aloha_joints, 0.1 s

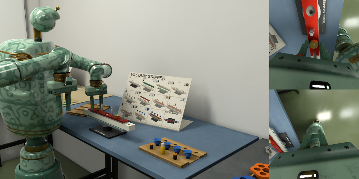R joints 101 87 -82 141 -121 121 -127, 290 -337 231, 0 0 -100, -65 -76 0, 28. L joints 73 26 -79 124 120 -128 -100, 334 68 119, -1 1 -100, -87 -49 0, 37. Torso joints 355. Base. Camera 689 -1479 586, -9 97 -23, 100 9 -1
[1.276, 0.448, -1.375, 2.166, 2.089, -2.242, -1.746, 0.34, 1.769, 1.524, -1.431, 2.467, -2.118, 2.118, -2.208, 0.25, 0.355, 0.000, 0.000, 0.000]

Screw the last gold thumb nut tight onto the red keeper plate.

[1.330, 0.456, -1.435, 2.162, 2.053, -2.146, -1.340, 0.34, 1.765, 1.524, -1.434, 2.466, -2.120, 2.112, -2.206, 0.25, 0.357, 0.000, 0.000, 0.000]
